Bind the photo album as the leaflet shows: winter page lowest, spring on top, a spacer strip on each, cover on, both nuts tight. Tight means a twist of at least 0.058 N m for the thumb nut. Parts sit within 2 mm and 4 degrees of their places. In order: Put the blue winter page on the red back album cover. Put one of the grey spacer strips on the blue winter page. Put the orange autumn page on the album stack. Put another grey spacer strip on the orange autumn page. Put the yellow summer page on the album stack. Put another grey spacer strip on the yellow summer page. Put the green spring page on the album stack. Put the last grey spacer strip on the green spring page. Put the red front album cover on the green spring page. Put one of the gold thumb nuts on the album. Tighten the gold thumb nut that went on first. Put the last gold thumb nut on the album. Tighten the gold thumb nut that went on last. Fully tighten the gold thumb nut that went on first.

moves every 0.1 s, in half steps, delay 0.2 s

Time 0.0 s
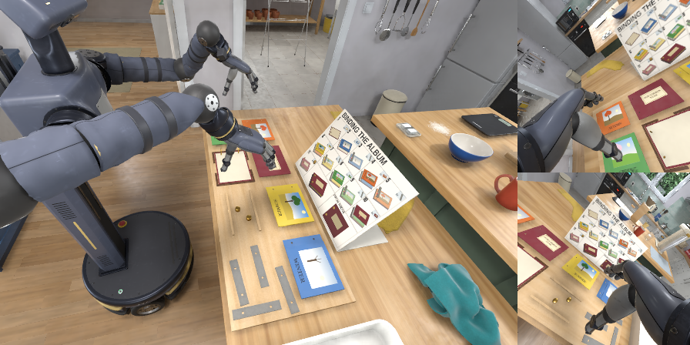C545 R499612366500600500594500533096t515488623i521606624m504606625r487607622l472604602e426560294 L490613466500600500406500467096t515512623i521394624m504394625r487393622l472396602e429615509

hold
B503500494
B509500479
B516499463
R503502497 L505502497 B518499457
L505502495 B515499465
B508500482
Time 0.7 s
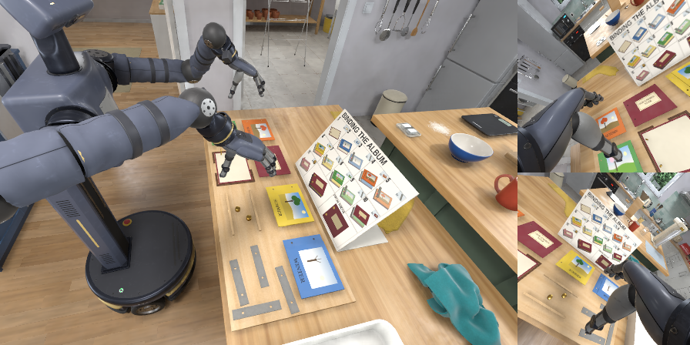C545 R500612357500600500597500526096t515488623i521606624m504606625r487607622l472604602e423560292 L498613458500600500403500474096t515512623i521394624m504394625r487393622l472396602e438615506

R495496503 L493496504
hold
hold
hold
hold
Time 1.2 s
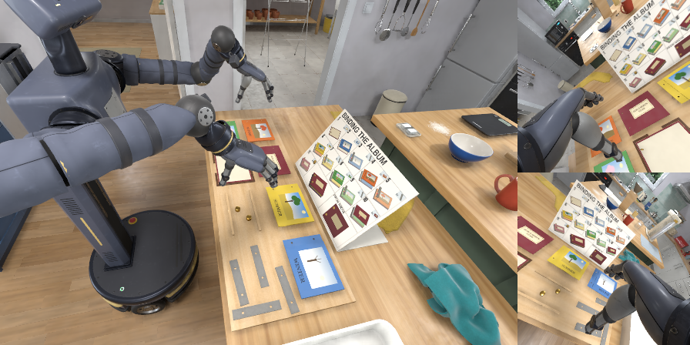C545 R500612352500600500598500521096t515488623i521606624m504606625r487607622l472604602e419560289 L503613453500600500402500479096t515512623i521394624m504394625r487393622l472396602e448615502

L500500500
hold
hold
hold
hold
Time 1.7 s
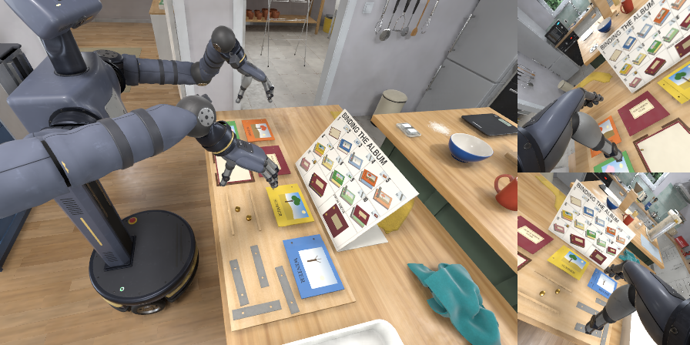C545 R500612352500600500598500521096t515488623i521606624m504606625r487607622l472604602e419560289 L504613452500600500402500479096t515512623i521394624m504394625r487393622l472396602e448615502

R518518491 L503518518e487498528
R541536483 L506540540e470494560
R561558473 L513562563e454492583
R576570467 L516576576e445510581
R583578463 L517590588e440534570
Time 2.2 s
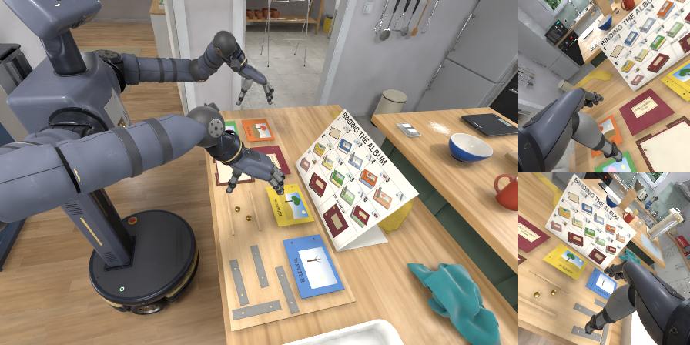C545 R508619348500600500598500521096t515488623i521606624m504606625r487607622l472604602e424561290 L505621459500600500402500479096t515512623i521394624m504394625r487393622l472396602e443614512

R586580465 L517598593
R586580465 L517600595
R586578467 L519598592499498498500e441554536
R588578464 L517596587e446546529
R589578462501498496500 L514592577
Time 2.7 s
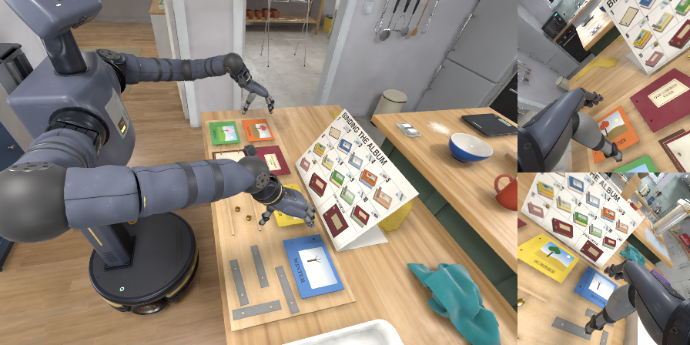C545 R530640339499600500598501521096t515488623i521606624m504606625r487607622l472604602e441567296 L510646484500600500402500478096t515512623i521394624m504394625r487393622l472396602e427625527

R585576461 L512584559
R577576463 L508578539
R557572474 L503564520
R536568486 L500548506
R515556496e527520524 L498526499
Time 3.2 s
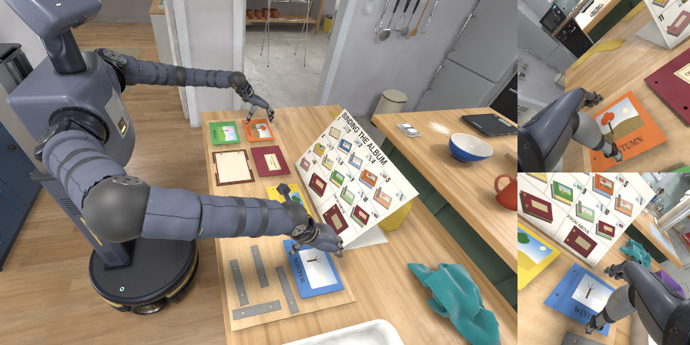C545 R551661330500600500597500522096t515488623i521606624m504606625r487607622l472604602e457581303 L513668498500600500402500478096t515512623i521394624m504394625r487393622l472396602e418633530

R503544497e521502523
R500522500
hold
R500500500
hold
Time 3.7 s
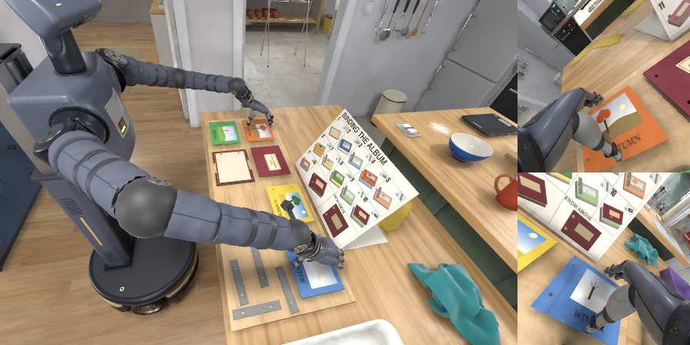C545 R553671329501600500597499522096t515488623i521606624m504606625r487607622l472604602e461584307 L512671497501600500402501478096t515512623i521394624m504394625r487393622l472396602e417635530

hold
Rt500497499i500504498m500502499
Rt500489495i500512494m500508496r500505498l500502499
Rt500482489i500521487m500513492r500511494l499507495
Rt499480486i500521485m500519486r500520486l498515488
Rt500486488i500516488m500514489r500516488l498517485
Rt502492492i500508491m500509492r500509492l499512488
Rt500497496i500504495m500506495r500507494
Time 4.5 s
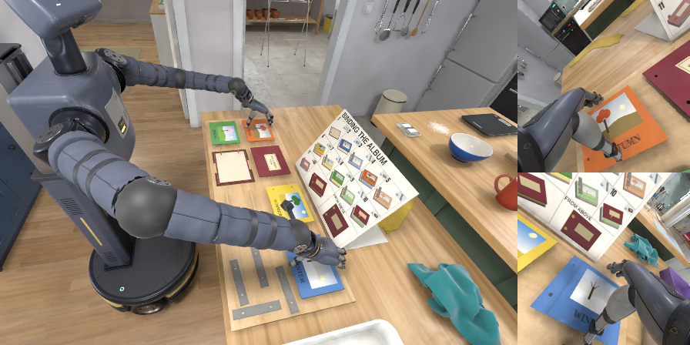C545 R553671329501600500597499522096t515471614i521622616m504619618r487617616l471610598e461584307 L512671497501600500402500478096t515512623i521394624m504394625r487393622l472396602e417635530

Rt500499498m500504497l499504495
R498494499i500500499l499503496
R494466491
R487436481l499503496
R474412466l499503496
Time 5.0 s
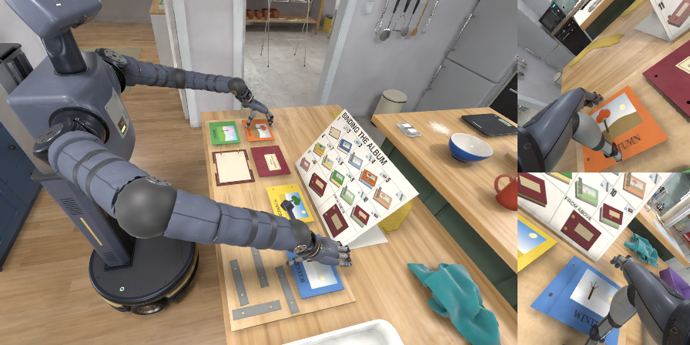C545 R553670329501600500597499522096t515464606i521630607m504630608r487631605l470622587e461583307 L512671497500600500402500478096t515512623i521394624m504394625r487393622l472396602e417635530

R460408453
R455420442
R454440438
R460456442e446498463
R467468455e460500474
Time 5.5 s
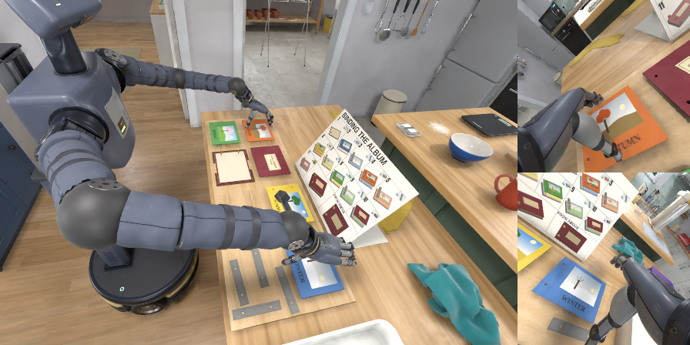C545 R544648317502600500598498522096t515464606i521630607m504630608r487631604l470623586e444576294 L512671497501600500402500478096t515512623i521394624m504394625r487393622l472396602e417635530

R481480476e477502485
R494494491e495502495
hold
hold
hold
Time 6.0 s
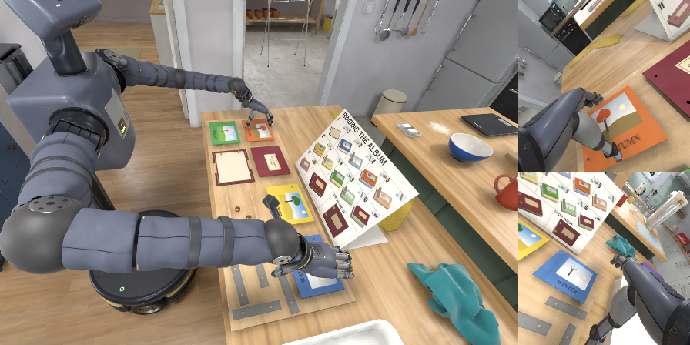C545 R538642310501600500597499522096t515464606i521630607m504630608r487631604l470623586e438576290 L512671497501600500402501478096t515512623i521394624m504394625r487393622l472396602e417635530

R499498498
R495496491498502501500
R493494483498504501500
R491492473499506498500
R488492464499506498500
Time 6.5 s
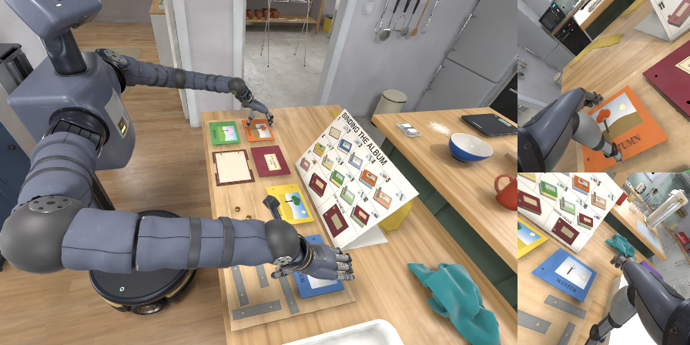C545 R538642308501600499598500521096t515464606i521630607m504630608r487631604l470623586e438576290 L512671497500600500402500478096t515512623i521394624m504394625r487393622l472396602e417635530

R482492457499508498500
R481492453500508500500e471506485
R478494450498510501500e471506485
R474496449498510501500e471512483
R472500450500510500500e466522480
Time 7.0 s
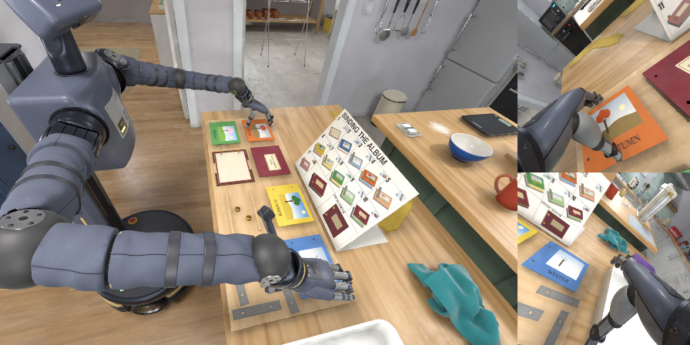C545 R534640296502600499599498514096t515464606i521630607m504630608r487631604l470623586e431579285 L512671497500600500402500478096t515512623i521394624m504394625r487393622l472396602e417635530

R470506450502512499500e468528480
R471512454502512501500
R474518464505510503500
R476524473505508503500
R481528484505506503500e482546488
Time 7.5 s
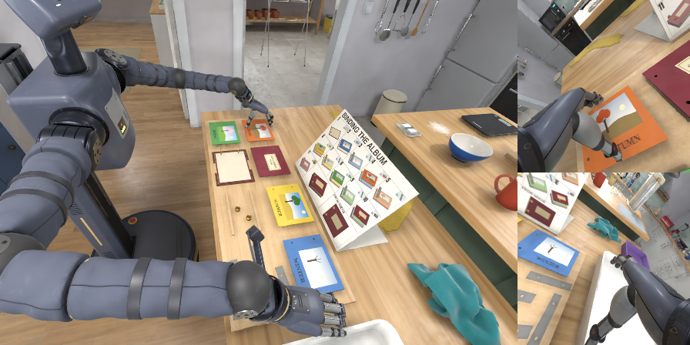C545 R526642284502600501600498504096t515464606i521630607m504630608r487631604l470624585e422586280 L512671497501600500402500478096t515512623i521394624m504394625r487393622l472396602e417635530

R486530495505504503500e487550491
R491534506507502504500e497550495
R501532518507500504500e502554499
R508530529505498503500e513554501
R514526538503496503500e520548505
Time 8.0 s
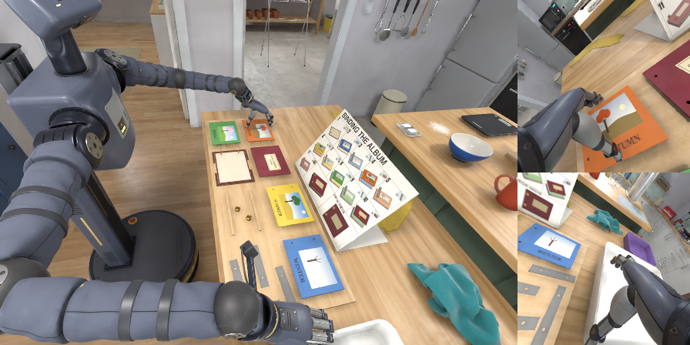C545 R523650283499600507600501500096t515464606i521630607m504630608r487631604l470624585e420596278 L512671497500600500402500478096t515512623i521394624m504394625r487393622l472396602e417635530

R521518548502492501500e525542510
R527512555502492499500e530538513
R528506559500490500500e535532515
R531498560500490500500e540526518
R533490562498490499500e543518520
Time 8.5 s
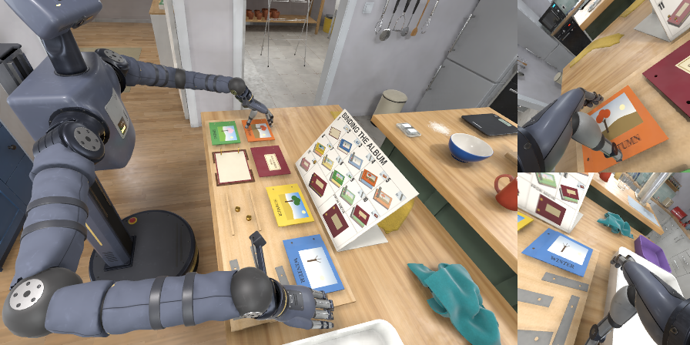C545 R528655295497600509600502506096t515464606i521630607m504630608r487631604l470624585e425609280 L512671497501600500402500478096t515512623i521394624m504394625r487393622l472396602e417635530

R533486560496490499500e541512520
R530482556495490497500e536510519
R527480553495490497500e532506518
R526478549495492497500e532500518
R523476541495492495500e531494516
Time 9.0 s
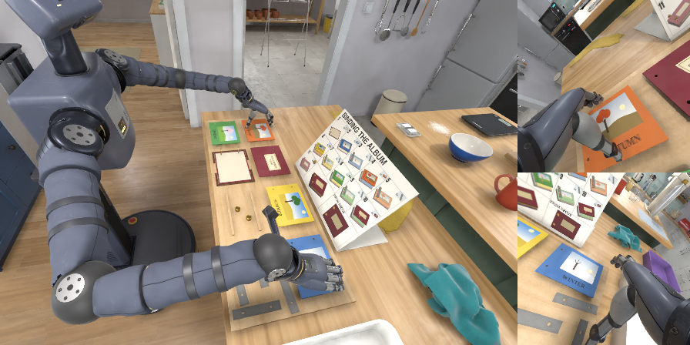C545 R536652311497600506599502515096t515464606i521630607m504630608r487631604l470624585e436614285 L512671497500600500402500478096t515512623i521394624m504394625r487393622l472396602e417635530

R519478534495494495500e522496513
R514480529495494497500e520494511
R510484522
R508488514498498499500
R504496507
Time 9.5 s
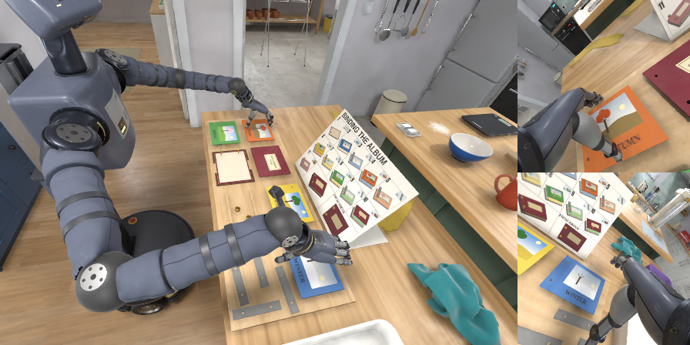C545 R542646320500600501598500521096t515464606i521630607m504630608r487631604l470624585e443613290 L512671497500600500402500478096t515512623i521394624m504394625r487393622l472396602e417635530

hold
hold
R511520511
R527544522
R540564533
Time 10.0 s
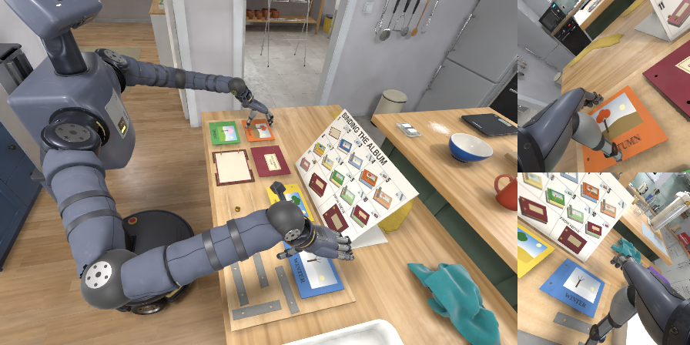C545 R543646322501600500598499522096t515464606i521630607m504630608r487631604l470624585e445613291 L512671497501600500402501478096t515512623i521394624m504394625r487393622l472396602e417635530

R547572535
R536574528
R521570515
R507558504
R501542502
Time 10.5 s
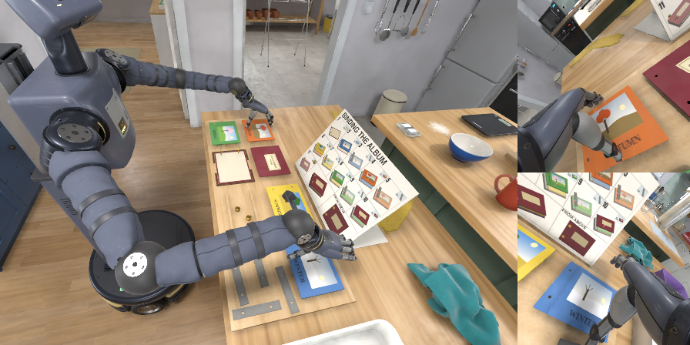C545 R553665330500600500598500522096t515464606i521630607m504630608r487631604l470624585e453621300 L512671497500600500402500478096t515512623i521394624m504394625r487393622l472396602e417635530

R498524501
hold
hold
hold
R499522498t500503504i500497503m500496503r500496503l501498502
